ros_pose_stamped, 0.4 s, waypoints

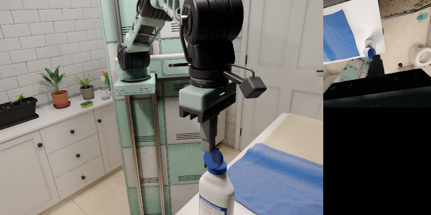R 855 76 266, 0 0 -100, 72 -70 0, 0. Camera 1227 -5 499, -93 -1 -38, 2 100 -6
pose: {position: {x: 0.8555, y: 0.0755, z: 0.2657}, orientation: {x: 0.921, y: 0.390, z: -0.001, w: 0.000}}
gripper: {position: 0.0000}

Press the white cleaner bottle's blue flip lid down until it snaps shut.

pose: {position: {x: 0.8509, y: 0.0795, z: 0.2557}, orientation: {x: 0.921, y: 0.390, z: -0.001, w: 0.000}}
